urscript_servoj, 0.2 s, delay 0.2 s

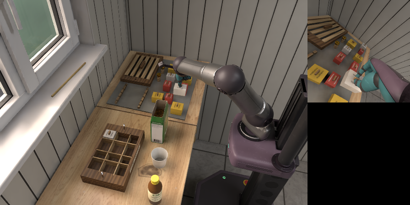R joints -42 40 -75 110 7 42 63, 446 -208 143, 0 0 -100, -2 -100 0, 0, tips 15 38 124, 16 55 125, 7 45 63, -10 42 56, -22 42 51. Torso joints 681. Base. Camera 284 886 1052, 20 -70 -69, -96 -27 -1
servoj([-0.7293, 0.6912, -1.3102, 1.9141, 0.1135, 0.7343, 1.1063])
rq_move(255)
set_thumb([0.015, 0.038, 0.124])
set_index([0.016, 0.055, 0.125])
set_middle([0.007, 0.045, 0.063])
set_ring([-0.010, 0.042, 0.056])
set_little([-0.022, 0.042, 0.051])
set_torso([0.681])
set_base([0.000, 0.000, 0.0000])

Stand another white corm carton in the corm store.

servoj([-0.8201, 0.6641, -1.2317, 1.7549, 0.0878, 0.7845, 1.0238])
set_thumb([0.016, 0.048, 0.121])
set_index([0.018, 0.045, 0.122])
set_little([-0.021, 0.042, 0.050])
